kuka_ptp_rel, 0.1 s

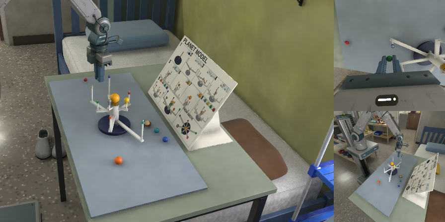R joints -17 39 4 104 -4 37 0, 540 171 126, 0 0 -100, 39 -92 0, 17. Torso joints 583. Base. Camera 327 -1138 865, 31 77 -56, 95 -31 9

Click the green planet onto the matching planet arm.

PTP_REL {A1 2.98, A2 -1.97, A3 0.12, A4 2.26, A5 0.04, A6 -0.28, A7 -2.82}
GRIP(0.4)
